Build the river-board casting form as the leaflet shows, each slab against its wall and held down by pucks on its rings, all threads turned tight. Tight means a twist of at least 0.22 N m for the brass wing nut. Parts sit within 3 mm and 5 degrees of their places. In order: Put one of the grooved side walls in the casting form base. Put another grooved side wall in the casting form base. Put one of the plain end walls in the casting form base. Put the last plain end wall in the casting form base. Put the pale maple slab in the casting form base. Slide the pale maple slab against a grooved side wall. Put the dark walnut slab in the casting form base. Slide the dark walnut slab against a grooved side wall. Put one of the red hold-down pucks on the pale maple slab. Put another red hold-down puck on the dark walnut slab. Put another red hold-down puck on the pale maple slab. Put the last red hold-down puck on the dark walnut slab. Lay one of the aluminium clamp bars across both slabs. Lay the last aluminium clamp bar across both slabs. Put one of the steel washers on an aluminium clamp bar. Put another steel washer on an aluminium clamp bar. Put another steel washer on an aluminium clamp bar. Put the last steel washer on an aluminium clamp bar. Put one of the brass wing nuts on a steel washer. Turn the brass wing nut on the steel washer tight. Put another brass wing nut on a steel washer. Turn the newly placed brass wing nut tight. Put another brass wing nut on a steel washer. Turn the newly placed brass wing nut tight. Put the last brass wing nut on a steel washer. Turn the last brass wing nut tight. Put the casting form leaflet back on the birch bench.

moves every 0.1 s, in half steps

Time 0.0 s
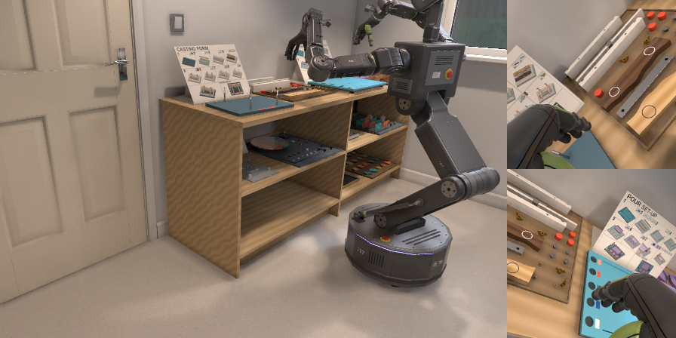C521 R647530798500600500451500587096t515488623i521606624m504606625r487607622l472604602e729497806 L558548746500600500550500413096t515512623i521394624m504394625r487393622l472396602e570548667

R504498498 L502498498
B501500503
B502502510
R502498500 L502496500 B504504519
B506505529
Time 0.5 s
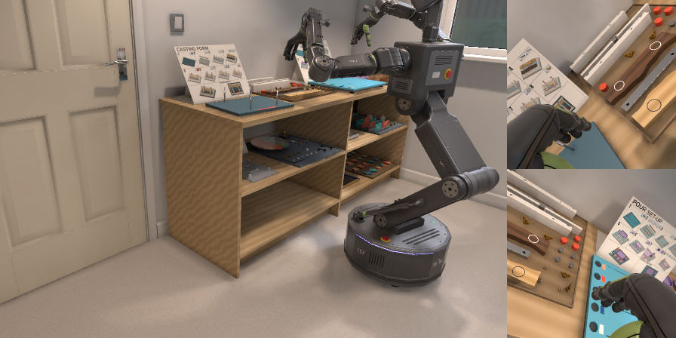C521 R642530796500600500447500585096t515488623i521606624m504606625r487607622l472604602e725497807 L555547741500600500554500416096t515512623i521394624m504394625r487393622l472396602e571548664

B508506538
B509508546
B511510554
B512511561
B513512567
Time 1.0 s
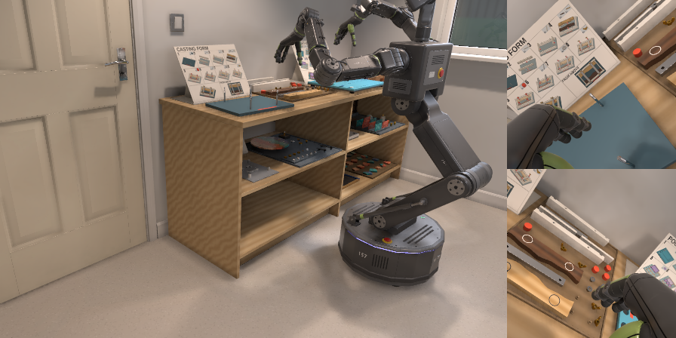C521 R617530785500600500431500573096t515488623i521606624m504606625r487607622l472604602e699496812 L543548713500600500569500428096t515512623i521394624m504394625r487393622l472396602e574548643

B514514572
B515514576
B515514578
B515515579
B516515580
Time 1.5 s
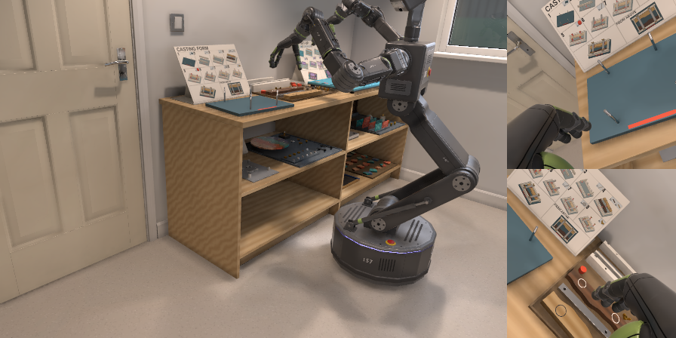C521 R586530760500600500413500550096t515488623i521606624m504606625r487607622l472604602e657496810 L537547670500600500587500451096t515512623i521394624m504394625r487393622l472396602e586548611

B516515579
B515514577
B514513573
B513512568
B512512563
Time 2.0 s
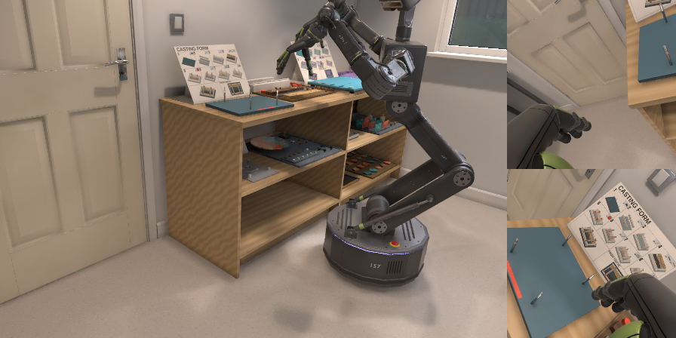C521 R565530729500600500403500524096t515488623i521606624m504606625r487607622l472604602e619496796 L543547628500600500597500478096t515512623i521394624m504394625r487393622l472396602e607548585

B511511557
B510509550
B509507541
B507506532
B505504523
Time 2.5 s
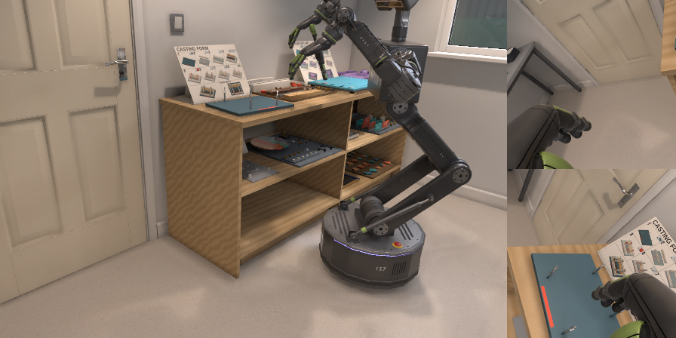C521 R557530708500600500400500508096t515488623i521606624m504606625r487607622l472604602e597496782 L551548605500600500600500494096t515512623i521394624m504394625r487393622l472396602e622548573

B503502514
hold
hold
B500500500
hold
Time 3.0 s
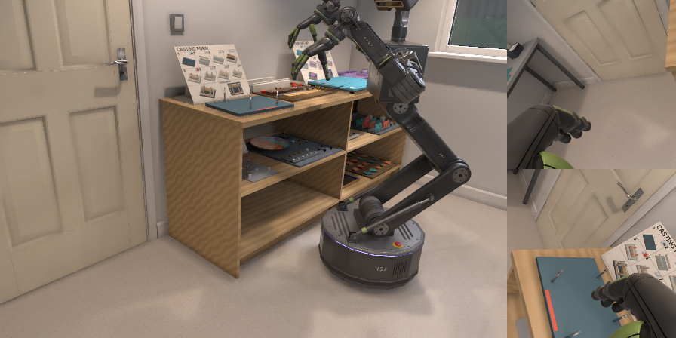C521 R556530706500600500400500506096t515488623i521606624m504606625r487607622l472604602e594497780 L552547603500600500600500495096t515512623i521394624m504394625r487393622l472396602e625548571

Ri501500500r500487501l500497502
Ri502500500m501500500r500460494l502476507
Rm502500500r502439468l506444494
Ri502500500m502500500r503448451l507438465
Rr502474452l505460454
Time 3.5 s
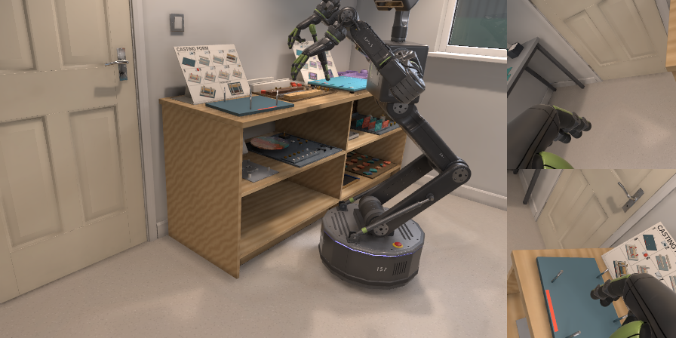C521 R556530706500600500400500506096t515488623i523605624m506606625r490541584l478541586e594497779 L552547603500600500600500495096t515512623i521394624m504394625r487393622l472396602e625548571

Rr501495473l502489463
Rr500500490l500501487
Rl501500497
Rr500500499l501500498
R504502500496502498500
R506506499493504493500
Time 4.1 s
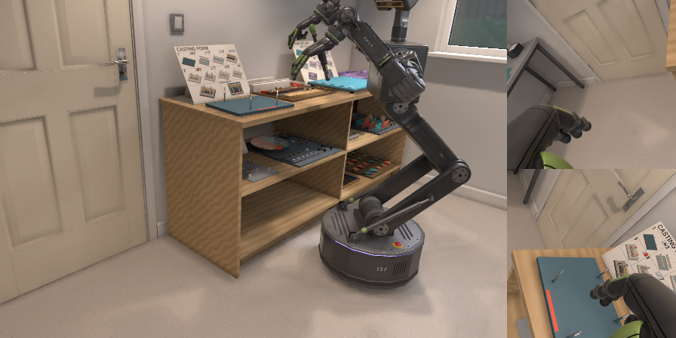C521 R556530706501600499400501506096t515488623i524605624m506606625r490540566l479538561e594497779 L552547603500600500600500495096t515512623i521394624m504394625r487393622l472396602e625548571

R509508495487506491500l500501499e502500504
R511510493481510486500e505496507
R513514491476514481500e505500511
R515516488472518477500e503504510
R518514484469522472500e503504512
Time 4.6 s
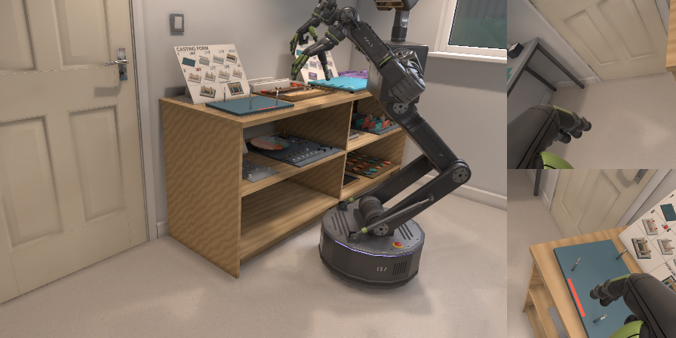C521 R559534702515597480403518516096t515488623i524605624m506606625r490540566l479539560e595497782 L552547603500600500600500495096t515512623i521394624m504394625r487393622l472396602e625548571

R520512482463528470500e504504517
R520510480460532463500e504506519
R520504478456538457500e506506521
R517496476455544453500e506508521
R513488475451550448500e508508523
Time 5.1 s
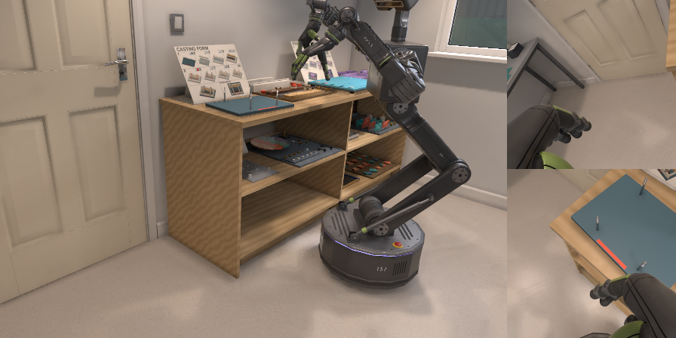C521 R565535694532571438425560530096t515488623i524605624m506606625r490540566l479539560e596499787 L552547603500600500600500495096t515512623i521394624m504394625r487393622l472396602e625548571

R506480479450556440500e509510527
R498472482449560434500e509510527
R485464486447566428500e509512529
R470456495448570422500e511512529
R455454505447572416500e513512530
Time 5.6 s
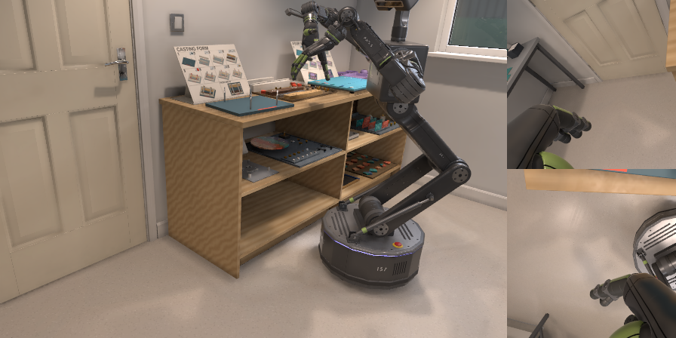C521 R562526687514520403487597518096t515488623i524605624m506606625r490540566l479539560e599502795 L552547603500600500600500495096t515512623i521394624m504394625r487393622l472396602e625548571

R442454518445576410500e513514530
R428456532444576403500e515516532
R416464547443576397500e515516532
R406474564439576393500e517518532
R403486582435574392500e519518532
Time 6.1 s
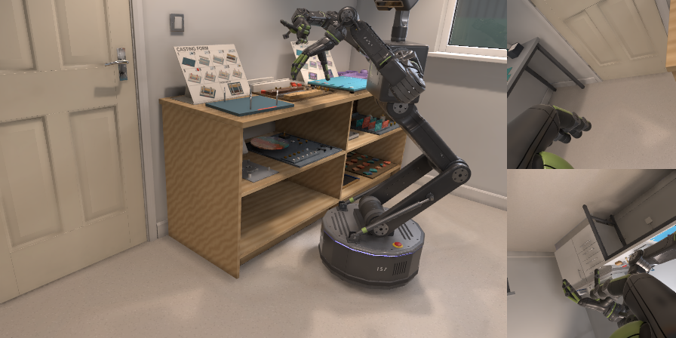C521 R537514698436491423562554442096t515488623i524605624m506606625r490540566l479539560e603505803 L552547603500600500600500495096t515512623i521394624m504394625r487393622l472396602e625548571

R398498602431574392500e520520534
R398512620425576393500e520520534
R402530640421580395500
R410546659420584401500
R427558669425586413500
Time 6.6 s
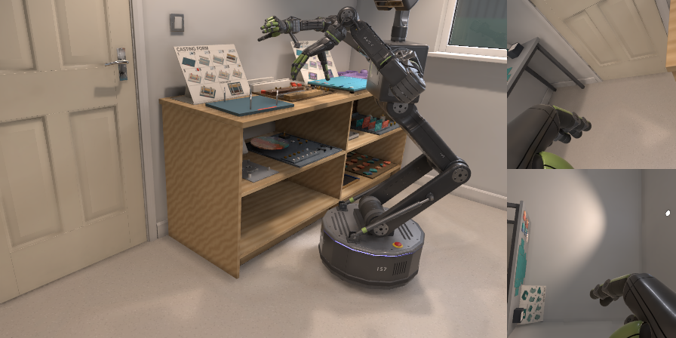C521 R508522734412541477501451413096t515488623i524605624m506606625r490540566l479539560e609510812 L552547603500600500600500495096t515512623i521394624m504394625r487393622l472396602e625548571

R447566669433584428500
R470566662446580442500
R491566654455574451500
R508564644465570456500e526514521
R524564633472566461500e524508517
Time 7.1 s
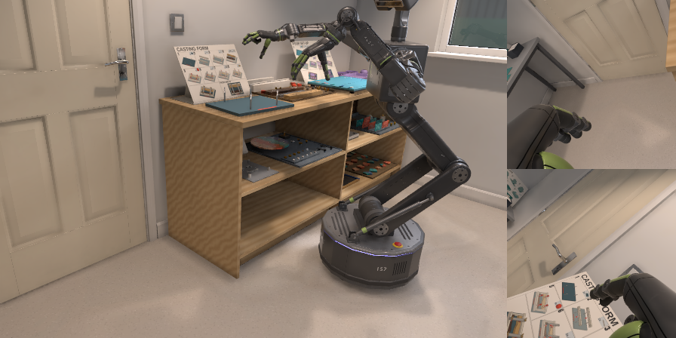C521 R501540775436577500427440468096t515488623i524605624m506606625r490540566l479539560e617516820 L552547603500600500600500495096t515512623i521394624m504394625r487393622l472396602e625548571

R535558623476562465500
R542556609479558468500
R550554596483552468500
R555548582485548470500
R557542571487544472500
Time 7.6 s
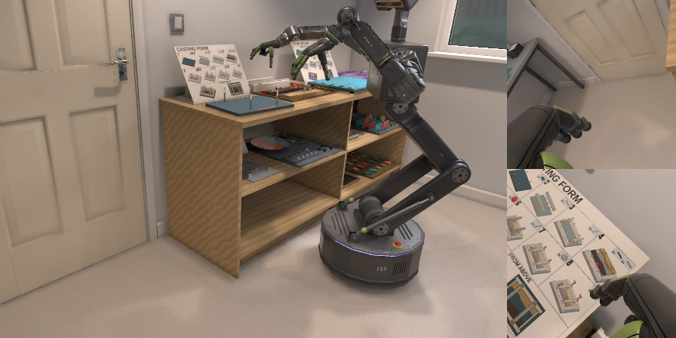C521 R514560808471595507410470531096t515488623i524605624m506606625r490540566l479539560e623519825 L552547603500600500600500495096t515512623i521394624m504394625r487393622l472396602e625548571

R558536561489540475500
R555532550490534477500
R550528540490530479500
R545522531492526483500
R540518524496520485500
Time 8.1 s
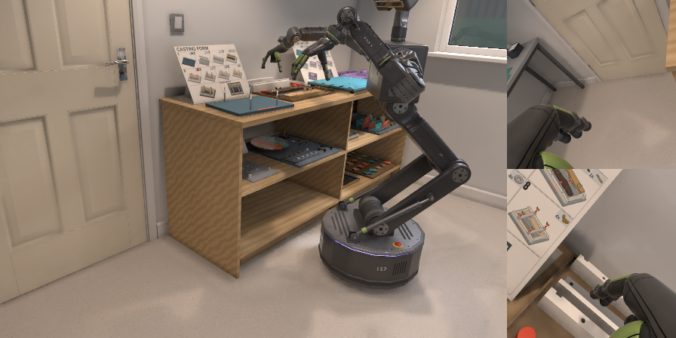C521 R529569821493600502421493561096t515488623i524605624m506606625r490540566l479539560e627522827 L552547603500600500600500495096t515512623i521394624m504394625r487393622l472396602e625548571

R532514520497516488500
R525508513497512492500
R515504508496506496500
R508500503498502498500
hold
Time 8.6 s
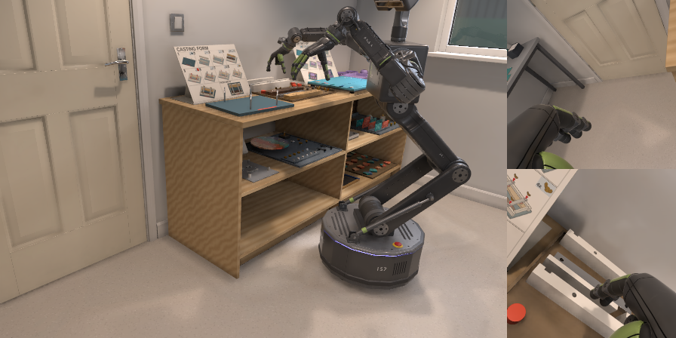C521 R535572824500600500427500568096t515488623i524605624m506606625r490540566l479539560e628523828 L552547603500600500600500495096t515512623i521394624m504394625r487393622l472396602e625548571

hold
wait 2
R502496500
hold
hold
R502498504t500501500i500499500m500499500 L506498499
